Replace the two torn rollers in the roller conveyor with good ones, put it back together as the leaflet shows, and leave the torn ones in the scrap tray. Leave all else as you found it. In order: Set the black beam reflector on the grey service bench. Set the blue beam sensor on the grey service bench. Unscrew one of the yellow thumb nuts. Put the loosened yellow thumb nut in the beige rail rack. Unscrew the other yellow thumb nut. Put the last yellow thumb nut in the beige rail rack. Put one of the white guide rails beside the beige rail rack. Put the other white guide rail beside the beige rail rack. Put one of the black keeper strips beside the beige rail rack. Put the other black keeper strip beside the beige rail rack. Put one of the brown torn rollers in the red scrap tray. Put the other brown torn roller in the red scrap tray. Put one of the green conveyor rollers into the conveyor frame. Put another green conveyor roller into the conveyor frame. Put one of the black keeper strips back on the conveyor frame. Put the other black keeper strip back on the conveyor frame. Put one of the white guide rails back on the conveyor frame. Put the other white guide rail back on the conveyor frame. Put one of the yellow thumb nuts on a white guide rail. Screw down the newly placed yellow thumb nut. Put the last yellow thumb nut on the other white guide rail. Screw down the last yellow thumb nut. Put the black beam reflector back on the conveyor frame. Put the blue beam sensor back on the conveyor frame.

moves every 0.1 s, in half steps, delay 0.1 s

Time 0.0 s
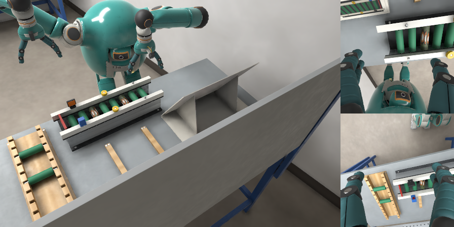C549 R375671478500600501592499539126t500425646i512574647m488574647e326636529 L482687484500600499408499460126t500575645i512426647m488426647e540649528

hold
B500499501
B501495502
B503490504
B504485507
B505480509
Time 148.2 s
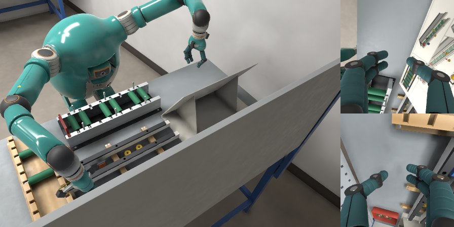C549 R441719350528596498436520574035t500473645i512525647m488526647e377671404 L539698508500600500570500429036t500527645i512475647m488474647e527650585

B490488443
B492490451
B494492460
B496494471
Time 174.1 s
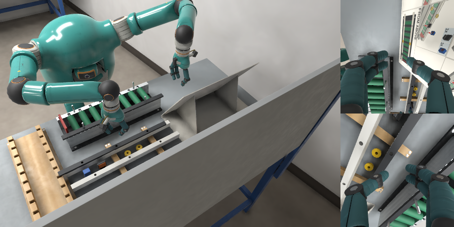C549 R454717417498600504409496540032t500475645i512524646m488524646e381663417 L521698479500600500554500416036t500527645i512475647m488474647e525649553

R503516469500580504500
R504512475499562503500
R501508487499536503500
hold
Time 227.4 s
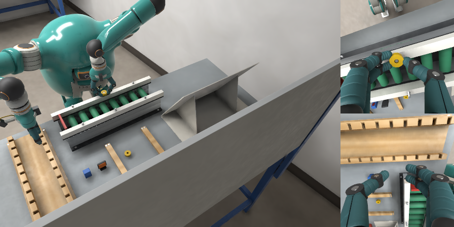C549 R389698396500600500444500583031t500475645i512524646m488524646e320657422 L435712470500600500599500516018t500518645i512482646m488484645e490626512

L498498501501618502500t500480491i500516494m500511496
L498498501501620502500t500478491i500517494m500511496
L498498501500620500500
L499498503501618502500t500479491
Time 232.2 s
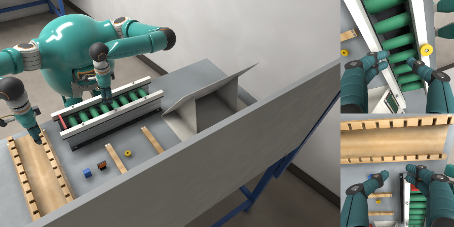C549 R389698396501600500444501583031t500475645i512524646m488524646e320657422 L443705454500600500468500595036t500527645i512474647m488475646e503657497

L521508454500402500500
L523510453499404498500
L523510453499404498500
L521510454499402498500e485488493
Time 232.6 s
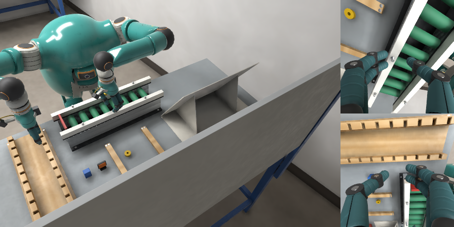C549 R389698396500600500444500583031t500475645i512524646m488524646e320657422 L449707442500600501408500540036t500527645i512474647m488475646e500657495

L523512453499402498500
L523512453497402499500
L523514453499402498500
L523514453499402498500
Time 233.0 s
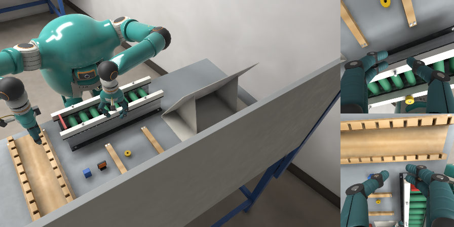C549 R388698396500600500444500583031t500475645i512524646m488524646e320657422 L453710433500600500403500476036t500527645i512474647m488475646e497656493

L523516453499402498500
L523518453499402498500
L521522454499404498500
L521524454499404498500
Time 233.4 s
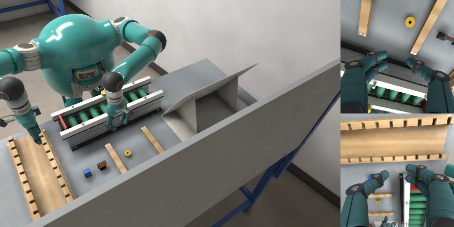C549 R388698396500600500444500583031t500475645i512524646m488524646e320657422 L458713423500600501446500416036t500527645i512474647m488475646e492657489

L522526451497402499500
L523530453497402499500
L522536456499408498500
L517544464499426498500
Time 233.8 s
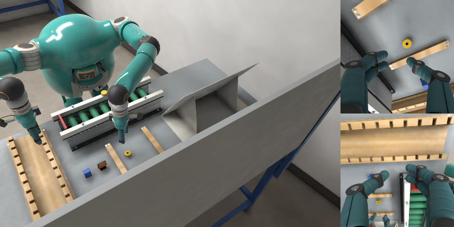C549 R388698396500600500444500583031t500475645i512524646m488524646e320657422 L463719412500600500517500401036t500527645i512474647m488475646e485661484

L512546474499446498500
L508528486500470500500
hold
L500500500
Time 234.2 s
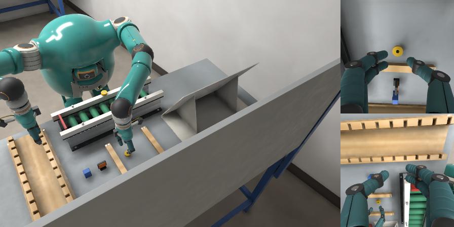C549 R388698396500600500444500583031t500475645i512524646m488524646e320657422 L466728407500600501556501417036t500527645i512474647m488475646e480668480

hold
L500504500
L502520499
L503538501
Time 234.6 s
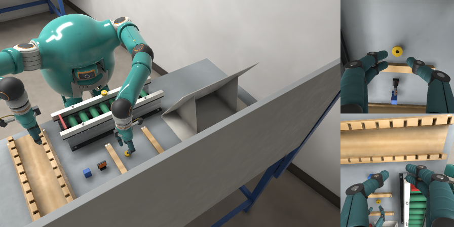C549 R388698396500600500444500583031t500475645i512524646m488524646e320657422 L466728407500600500556500417036t500527645i512474647m488475646e480668480

L501546502
L500542500t500496500i500505500m500504500
L500528500t500492500i500508500m500507500
L500516500t500495499i500505499m500504499
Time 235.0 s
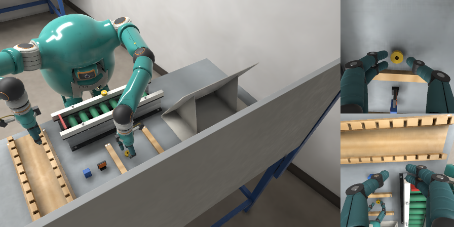C549 R389698396500600500444500583031t500475645i512524646m488524646e320657422 L467737407500600501556501417034t500526645i512475647m488475646e481672479

L500506500t500498500i500503500m500502500
Lt500496500i500505500m500504500
Lm500503501
Lt500499501m500504501
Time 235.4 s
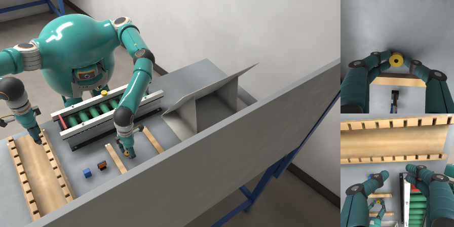C549 R388698396500600500444500583031t500475645i512524646m488524646e320657422 L467739407500600500556500417023t500520645i512481647m488480646e481673479

Lt500495498i500504498m500503499
Lt500487495i500510496m500509496
L500496500t500479491i500515494m500514494
L499474503500498500500t500480491i500515494m500515494
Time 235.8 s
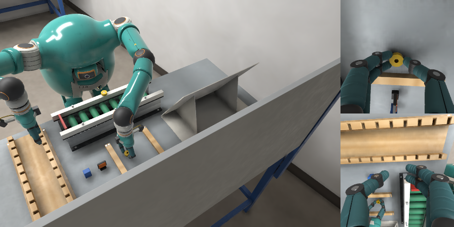C549 R388698396500600500444500583031t500475645i512524646m488524646e320657422 L467739407500600500556500417019t500518645i512483646m488482646e481673479

L497446510500490500500t500480491i500516494m500516494
L487424535500468500500
L476414562500442500500
L469418582500424500500
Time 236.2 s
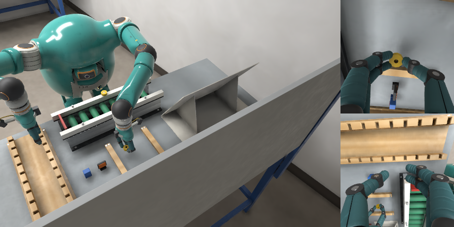C549 R388698396500600500444500583031t500475645i512524646m488524646e320657422 L465728410500600500565500424017t500517645i512484646m488482646e484666482

L464430592502414499500
L460440600502408499500
L458446601503404501500e520422561
L464456592503412501500
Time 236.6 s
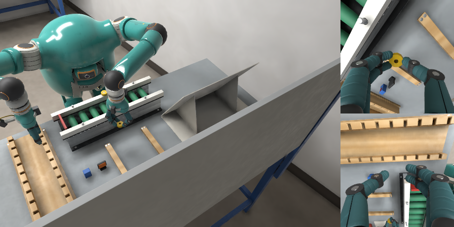C549 R389698396501600500444500583031t500475645i512524646m488524646e320657422 L458712429501600499597499476017t500517645i512484646m488482646e494649495

L469466578503426501500
L481480547503454501500
L494492517503482501500
hold
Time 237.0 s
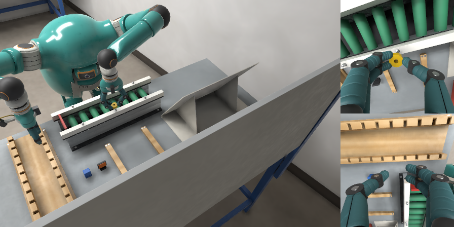C549 R388698396501600500444500583031t500475645i512524646m488524646e320657422 L451705446500600499596500529017t500517645i512484646m488482646e496637505

hold
L503514501500496500500
L504528505500492500500
L503532503500494500500
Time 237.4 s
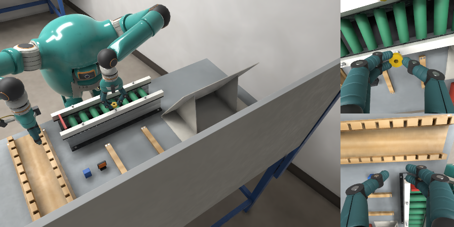C549 R388698396500600500444500583031t500475645i512524646m488524646e320657422 L451707446500600500595500532017t500517645i512484646m488482646e497638505

L502524499
L500514500
hold
hold
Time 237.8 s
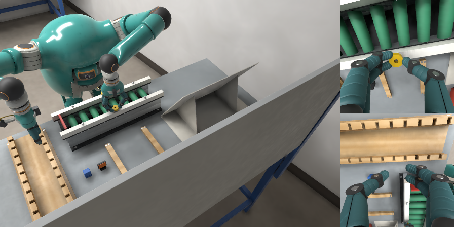C549 R388698396500600500444500583031t500475645i512524646m488524646e320657422 L452711446500600500594500534017t500517645i512484646m488482646e497639504

hold
L500502500500548500500
L501502497500598500500
L501502497500618500500
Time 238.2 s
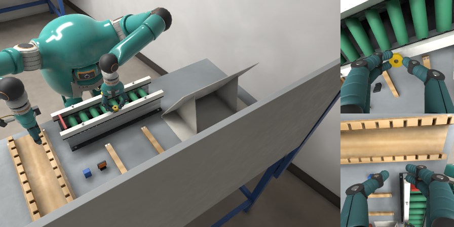C549 R388698396500600500444500583031t500475645i512524646m488524646e320657422 L452711446500600500599500510017t500517645i512484646m488482646e498640504

L499502498500620500500e512526491
L499502498500620500500
L499502498501620502500
L499502498501620502500e508522493
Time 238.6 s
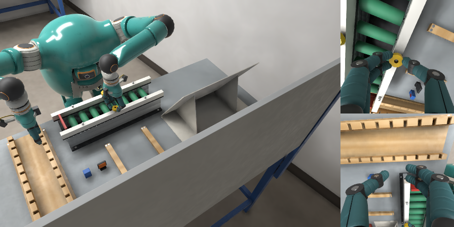C549 R388698396500600500444500583031t500475645i512524646m488524646e320657422 L452711446500600500570500429017t500517645i512484646m488482646e501646502

L499502498500620500500
L497502499500620500500
L498502501498618501500
L498502501499618503500
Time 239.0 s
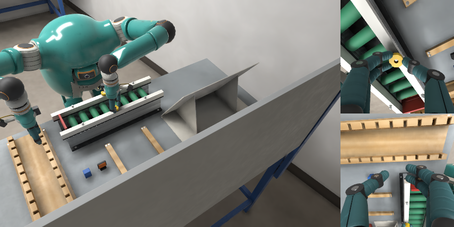C549 R388698396500600500444500583031t500475645i512524646m488524646e320657422 L451711446500600500487500401017t500517645i512484646m488482646e502651500

L498502501501618502500e504518494
L498502501500620500500
L498502501498620501500
L500502500501618502500
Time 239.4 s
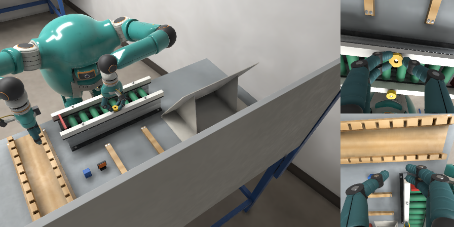C549 R388698396501600500444500583031t500475645i512524646m488524646e320657422 L451711446500600500414500448017t500517645i512484646m488482646e503656499

L500502500501618502500
L501502502499618503500e503514497
L501502502499618503500
L501502502500618500500
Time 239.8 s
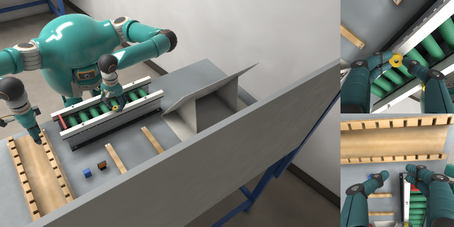C549 R388698396501600500444501583031t500475645i512524646m488524646e320657422 L451711446500600500406500534017t500517645i512484646m488482646e504660498

L501502502500618500500
L500502500501620502500
L500502500501620502500t500485494i500511496m500513495e503518497
L502502499501618502500t500495498i500504499m500504499
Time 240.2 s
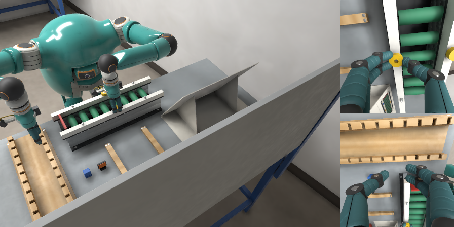C549 R389698396500600500444500583031t500475645i512524646m488524646e320657422 L451711447500600500468500595017t500517645i512484646m488482646e505665496

L502502499501610502500t500501500i500499500m500499500
L499502498500568500500t500502500i500498500m500498500
L499502498500516500500t500502500i500497500m500496500
L499500498500454500500t500503500i500496500m500495500e499488503
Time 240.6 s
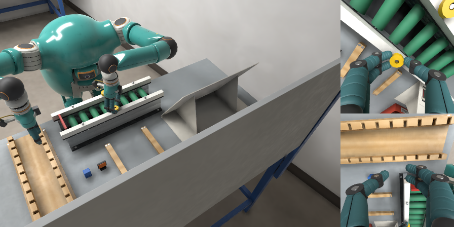C549 R388698396500600500444500583031t500475645i512524646m488524646e320657422 L451711446500600500530500595022t500521645i512482646m488481646e505668496

L501500497500406500500m500497500
L499500498499386498500i500496500
L500502500501382497500t500502500m500499500
L500500500500382500500e500478506
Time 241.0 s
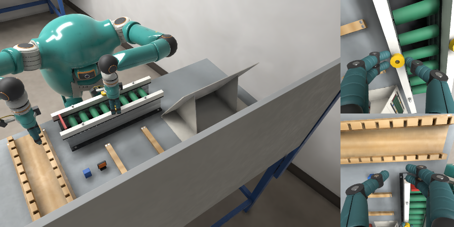C549 R388698396500600500444500583031t500475645i512524646m488524646e320657422 L451712446501600500453500588029t500523645i512478646m488477646e505665496

L500500500500382500500
L501500502499382498500i500499500
L500500500499382498500
L500500500500382500500
